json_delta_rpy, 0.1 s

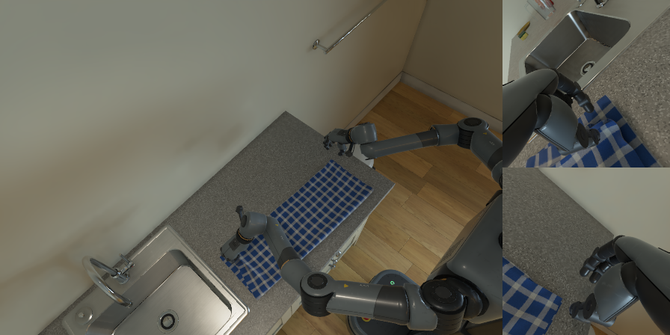R 662 -166 1009, 0 0 -100, 100 1 0, 41, tips 17 18 124, 26 75 125, 6 75 124, -15 75 121. L 678 431 958, 1 -1 -100, -17 -99 1, 12, tips 17 -27 123, 25 -68 124, 6 -43 74, -13 -40 67. Camera 250 567 2276, 42 -30 -86, -71 -70 -11

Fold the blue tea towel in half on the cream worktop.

{"right": {"grip": 0.43}, "left": {"position": {"x": -0.2, "y": -0.5, "z": -7.3}, "grip": 0.17}}
